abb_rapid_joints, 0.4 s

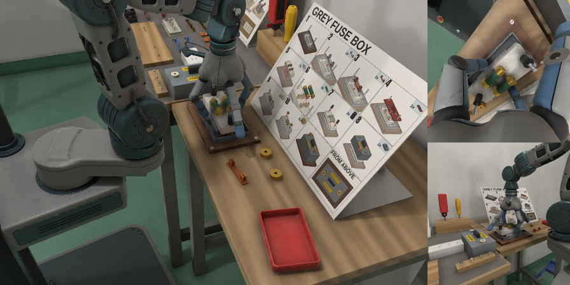R joints 30 -39 -16 132 0 63 20, 437 -45 52, 0 0 -100, 98 -18 0, 69, tips 0 -44 157, 124 0 138, 0 44 157, -124 0 138. Torso joints 455. Base. Camera 29 -737 633, 37 66 -65, 87 -49 0
MoveAbsJ [29.9,-38.9,-15.7,132.2,-0.4,63.4,19.9], vmax, fine, tool0;
g_MoveTo 68.9;
Set_thumb [0.0,-43.7,157.4];
Set_index [124.0,0.0,138.1];
Set_middle [0.0,44.2,157.4];
Set_ring [-123.7,0.0,138.2];
Set_torso [455.0];
Set_base [0.0,0.0,0.0];

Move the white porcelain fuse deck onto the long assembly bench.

MoveAbsJ [29.9,-38.9,-15.6,132.4,-0.4,63.0,19.9], vmax, fine, tool0;
g_MoveTo 44.4;
Set_thumb [0.0,-31.7,157.4];
Set_middle [0.0,32.2,157.4];
Set_ring [-123.2,0.0,138.7];
